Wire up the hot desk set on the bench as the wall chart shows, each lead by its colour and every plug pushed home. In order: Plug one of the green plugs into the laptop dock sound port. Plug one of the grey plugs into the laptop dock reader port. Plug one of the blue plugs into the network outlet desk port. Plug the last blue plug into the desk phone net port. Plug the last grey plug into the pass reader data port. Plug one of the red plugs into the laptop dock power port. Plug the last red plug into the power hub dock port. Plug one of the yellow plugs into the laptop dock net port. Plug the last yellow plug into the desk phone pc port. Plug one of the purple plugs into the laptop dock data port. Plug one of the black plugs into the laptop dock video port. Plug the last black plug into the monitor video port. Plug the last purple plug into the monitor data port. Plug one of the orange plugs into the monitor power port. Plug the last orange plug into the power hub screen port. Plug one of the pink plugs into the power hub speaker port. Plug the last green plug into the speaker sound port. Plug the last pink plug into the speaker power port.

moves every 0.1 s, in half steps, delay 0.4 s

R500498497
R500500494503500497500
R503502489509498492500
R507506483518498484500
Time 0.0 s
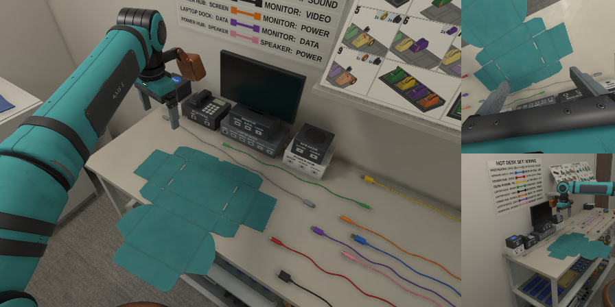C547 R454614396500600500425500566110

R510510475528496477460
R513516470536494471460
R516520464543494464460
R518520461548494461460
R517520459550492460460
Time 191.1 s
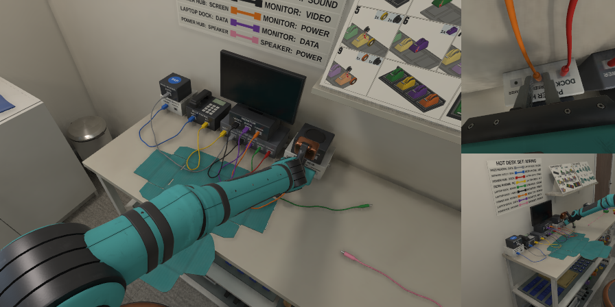C547 R566673400542564564416500555019

R545480397496440502500
R548488393498436501504
R549492392498434501500
R547494391500434500500
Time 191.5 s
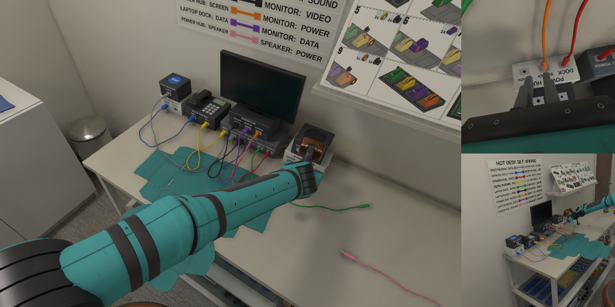C547 R567666389531566569409500541019

R548496391500434500500
R547496389500434502500
R549498385500434502500
R550498383500436502500
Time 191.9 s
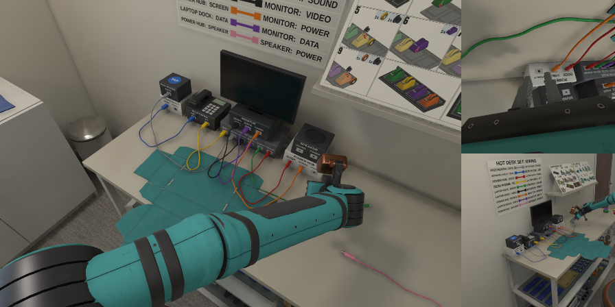C547 R575664372505567574400501507023

R549500382500436502500
R548502383501434502500
R549506382501434503500
R551510382501434503500
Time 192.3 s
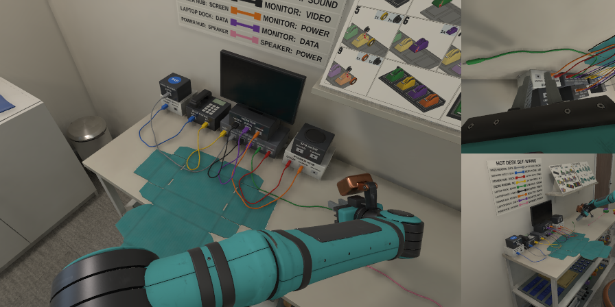C547 R583664354479566572404501471023

R547512388501438503500
R541514396500444503500
R534514415500454503500
R526512434500464503500
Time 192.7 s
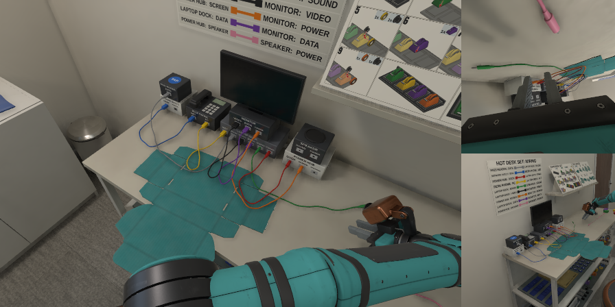C547 R591665335455565561420501440023

R515508459498476501500
R506504478498486501500
hold
hold
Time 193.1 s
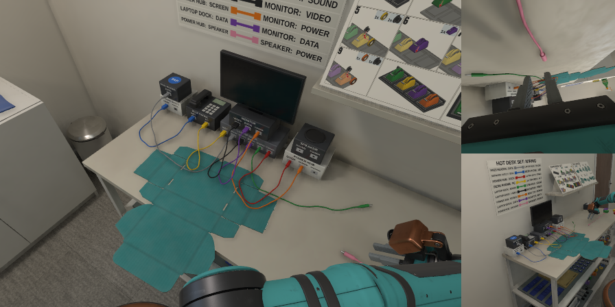C547 R597667322440564548438501422023

hold
R482508512
R463520524
R443536538
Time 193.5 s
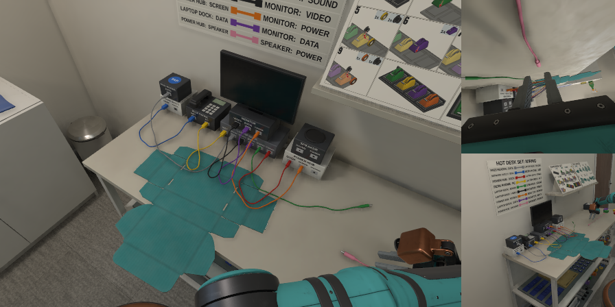C547 R599668318436564543445500417023

R436546540
R442548536
R457542526
R474530515
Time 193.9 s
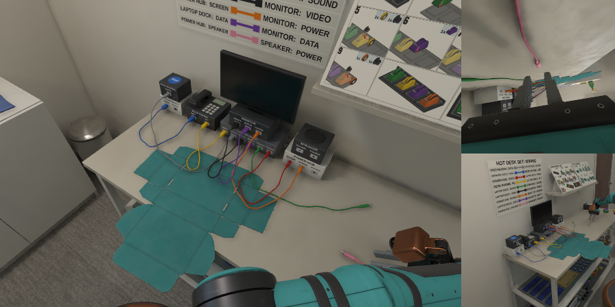C547 R595670321436564543445500417023

R484520508
hold
hold
hold
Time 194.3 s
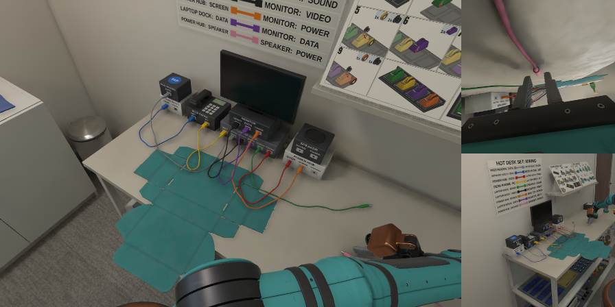C547 R588677325436564543445500417023

R497498499
hold
hold
R497498499500500500477
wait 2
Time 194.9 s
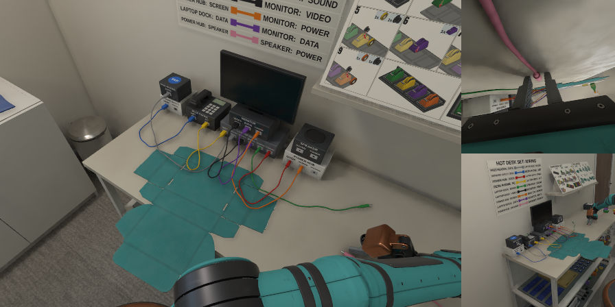C547 R586680326436564543445500417023

hold
R498486501
R497468502499502498500
R494452516499510498500
R487444535499524498500
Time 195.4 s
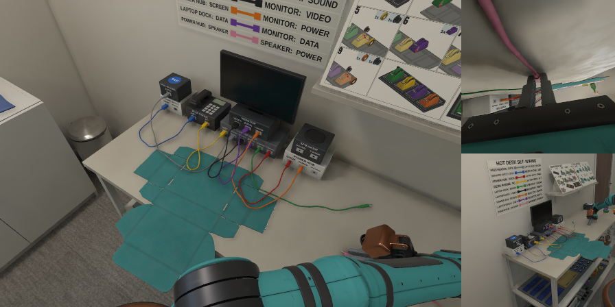C547 R586680326436564543445500417010

R483448557499540498500
R478454575499552498500
R476462584499560498500
R476468588499562499500
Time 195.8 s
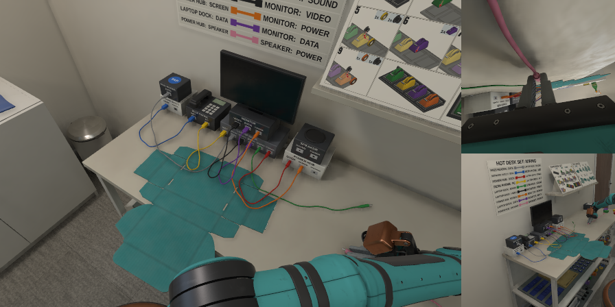C547 R586675327437564544443500418010

R477474589500564497500
R477482588500564497500
R476486587501564498500
R477492585501564498500
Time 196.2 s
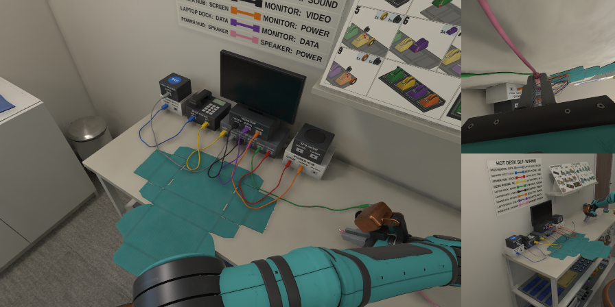C547 R583668341454565560420499440010

R479496584501564498500
R478498583501564498500
R478500583500564498500
R478500582500566498500
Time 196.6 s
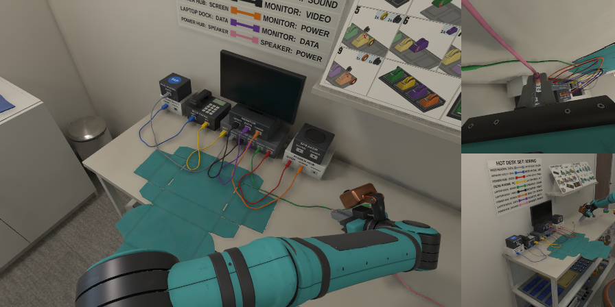C547 R580666353474566571406499466010

R477502579500566498500
R476502579502564498500
R477506578504562497500
R478508573503560497500
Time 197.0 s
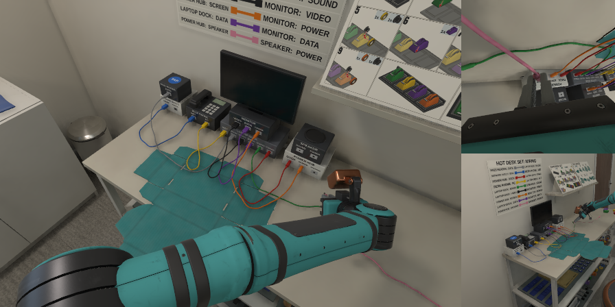C547 R576666368503566575400499505010

R484514566503552497500
R492524558504540498500
R500532547504526498500
R506534534
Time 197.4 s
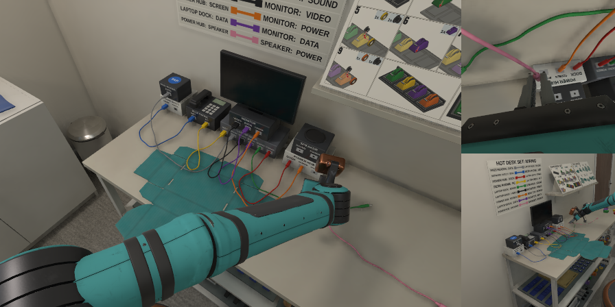C547 R573667379526566571406499535010

R506526520
hold
hold
hold
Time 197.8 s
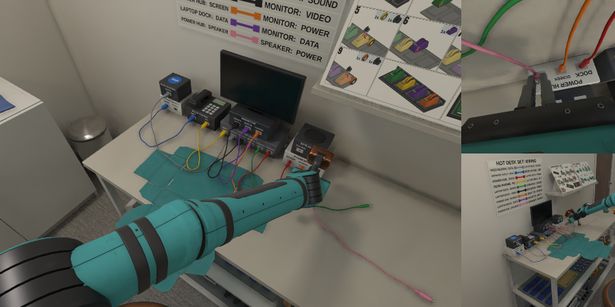C547 R573672389542564564416499555010

hold
R499498503
R502496506499500498500
R505496511
R506496513
R506496513
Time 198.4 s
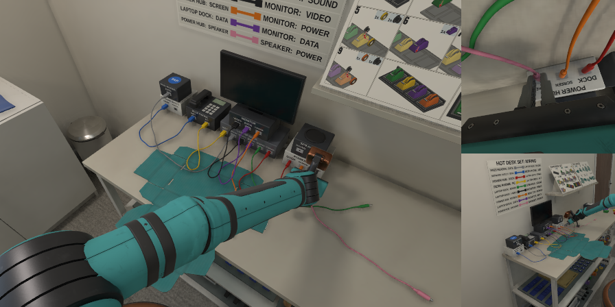C547 R573674390542564564417499555010

R506496513
R506496513
R506496513
R507496514
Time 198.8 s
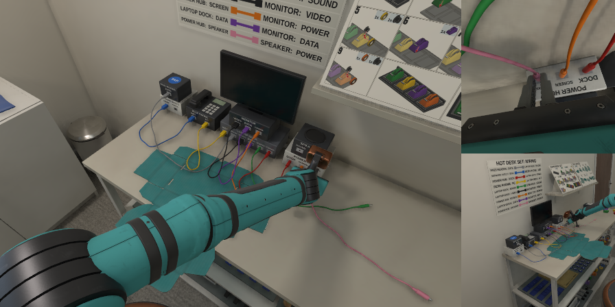C547 R574674392543564564417500555010

R507496514
R507496514
R507496514
R506496513
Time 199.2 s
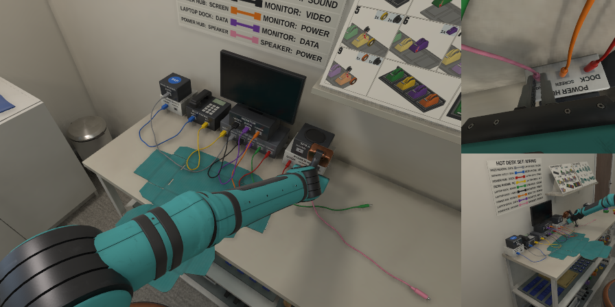C547 R575674393542565563417500555010

R508496516
R498498501502500499500
hold
hold
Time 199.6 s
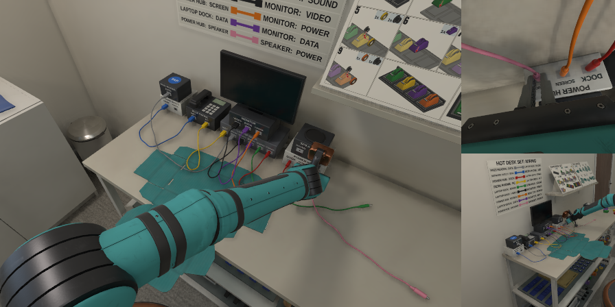C547 R576674394542565563417500555010

R497496499
hold
hold
R498496501500498500514
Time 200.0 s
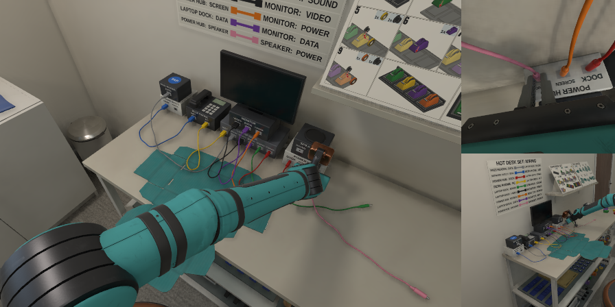C547 R576674395542565563417500555011

R498496501502498499508
hold
hold
R495492496
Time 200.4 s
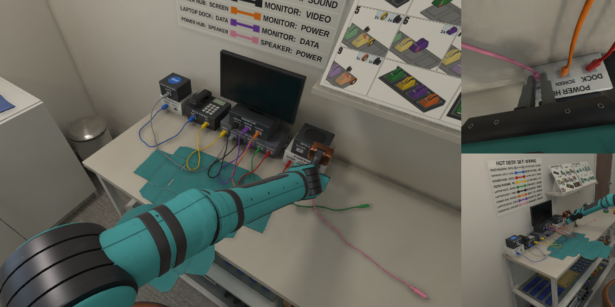C547 R576674395542565563417500555021

R491476489
R489458476500504500500
R500446460498516501500
R517450446497528502500
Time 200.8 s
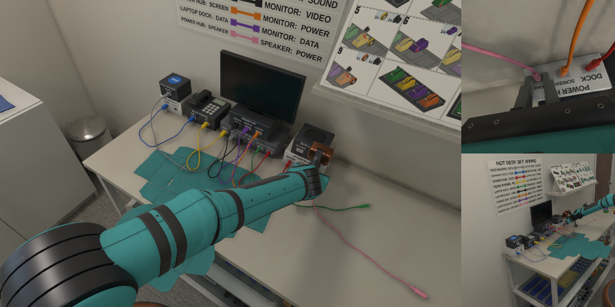C547 R576674395542564564416500555019

R537464441495538503500
R548478441495544504500
R556490443497548503500
R558494442499550501505
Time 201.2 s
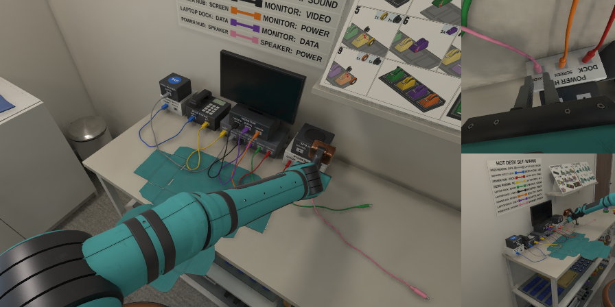C547 R575668391544565562419500558019

R559498440499552499500
R559500440500552497497
R560502439501552496500
R559506440501552494500
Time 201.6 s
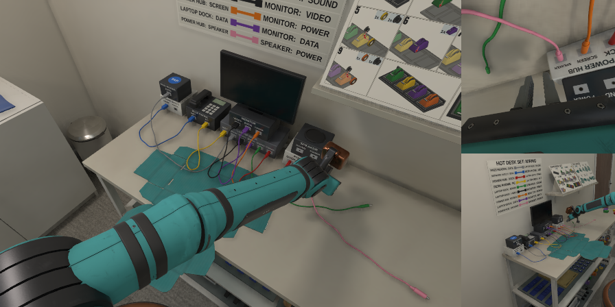C547 R583665382556567549434500576019

R556508443501550494500
R544508451500544494500
R534506463502534494500
R519504476
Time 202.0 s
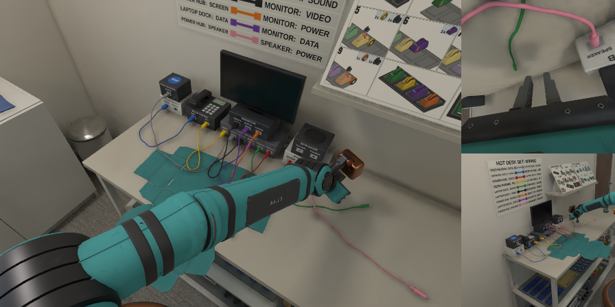C547 R592665372568567532458500591021

hold
R501500494498504500500
hold
R498498500
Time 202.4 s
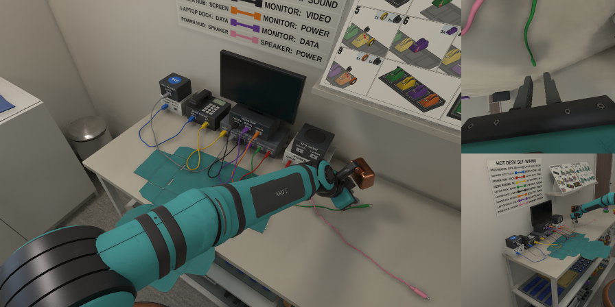C547 R599667365575564516480500598021

hold
hold
R512506502
R530518505
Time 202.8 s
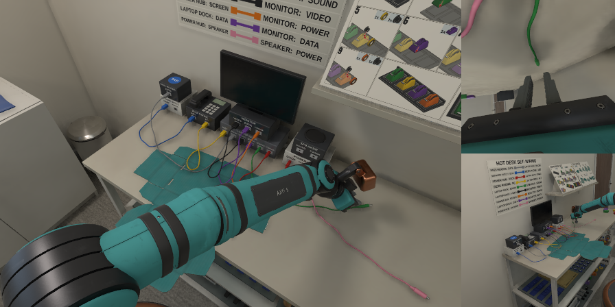C547 R600667364576564513483500598021

R553534509
R569546512
R565548512
R550544507
R530532503
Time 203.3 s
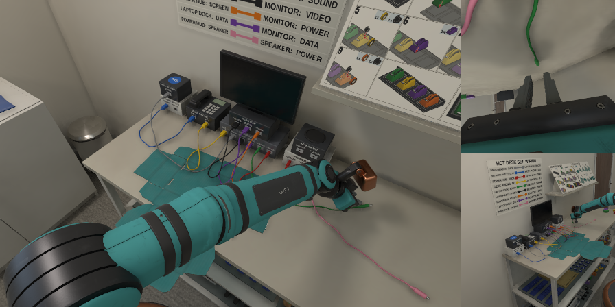C547 R602668364576564513482500598021

R514522500
R506512501
hold
hold
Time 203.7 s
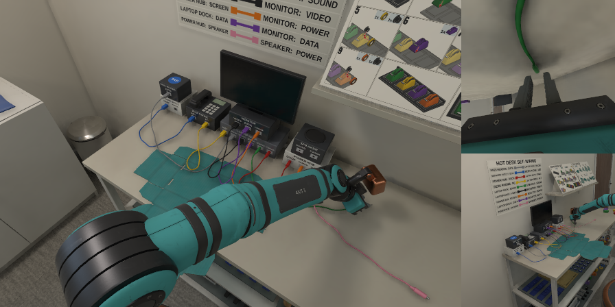C547 R613677366575564513482500598021

hold
R498498500500500500479
hold
hold
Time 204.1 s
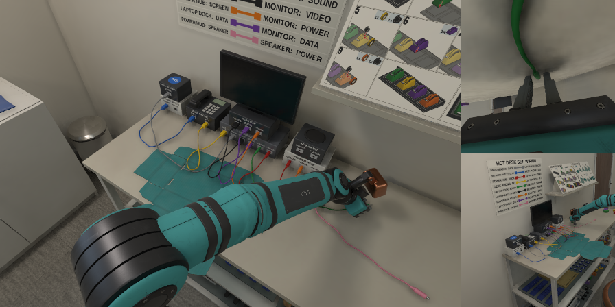C547 R614679366576564513483500598021

hold
R498496500
R496484499
R494466501
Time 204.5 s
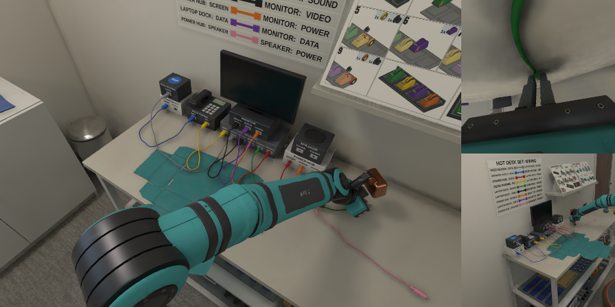C547 R614679367576564513482500598008

R472450511500490500500
R441444524500478502500
R403444541499464504500
R376446553499454504500
R361446562499446504500
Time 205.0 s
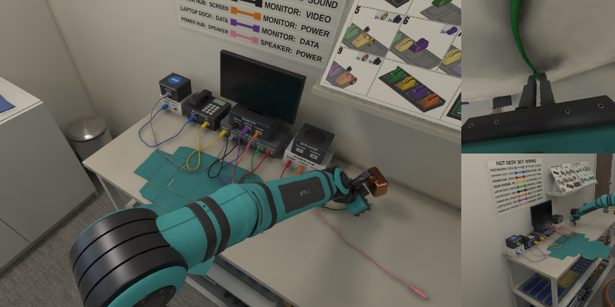C547 R613676367575564514482500598008

R355448567501442504500
R355448571501442503500
R353450574502442501500
R358450576503442499500
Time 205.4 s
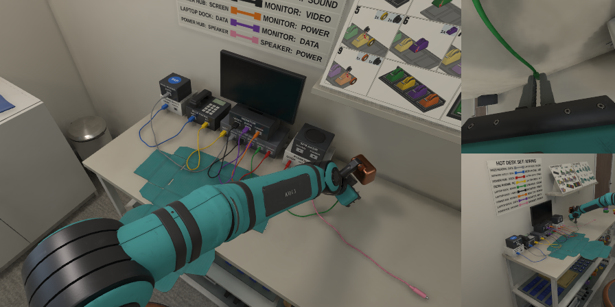C547 R596668374570566529461501592008

R365452574504444498500
R386460570504450498500
R409470564506460497500
R443486554504472499500
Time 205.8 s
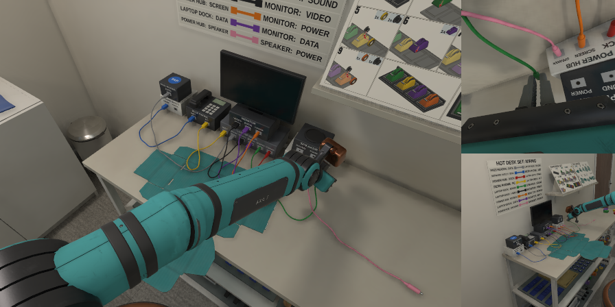C547 R577661384559566547437501578008

R476498541
R496504525
R502504513
hold
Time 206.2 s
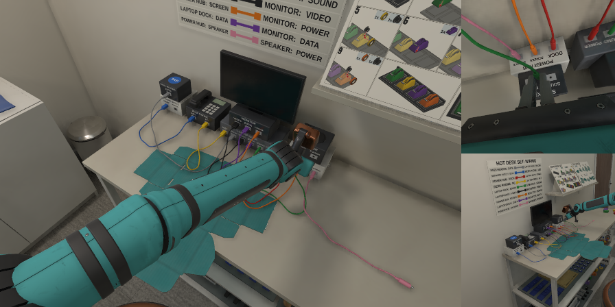C547 R559655395546564561419501559008

hold
hold
hold
R503498501
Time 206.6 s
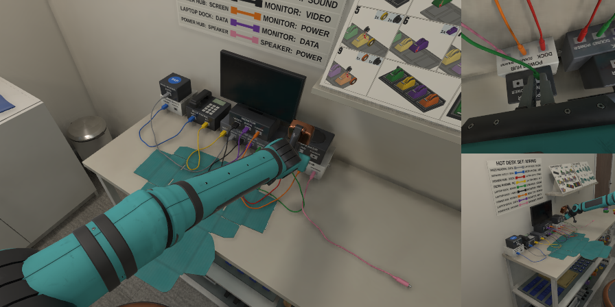C547 R558656400542564564417500555008

R505500504
R507500507
R508500509
R507498510
R507498510
R505496511
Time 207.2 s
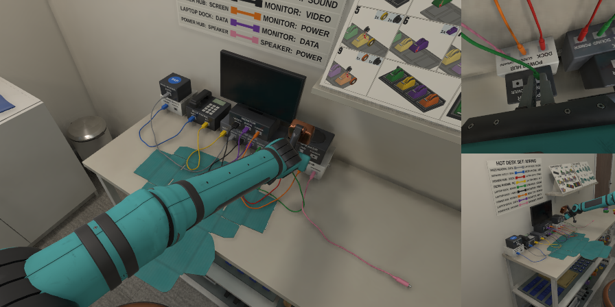C547 R558656400543564564417500555008

R508496512
R509498513
R509498513500498500500
R509498513
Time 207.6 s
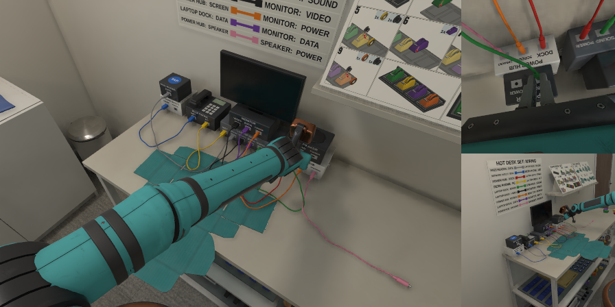C547 R559656402542564564417500555008

R509498513
R509498513
R508498512
R508498512
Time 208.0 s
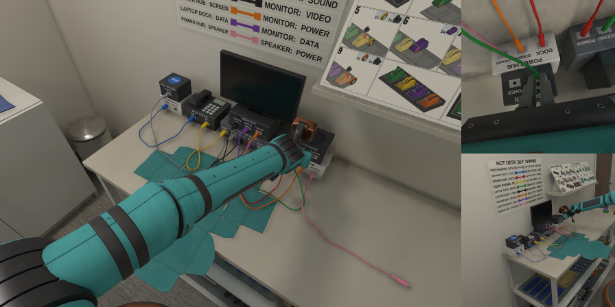C547 R560656403542564564416500555008

R510498515
R500498500502500499500
R499498498
hold
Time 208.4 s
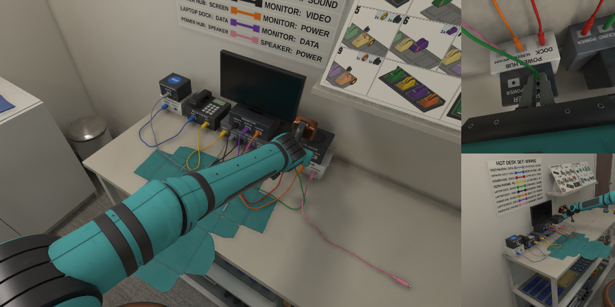C547 R561656404541565564416500555008

hold
hold
hold
R499498498502502499514
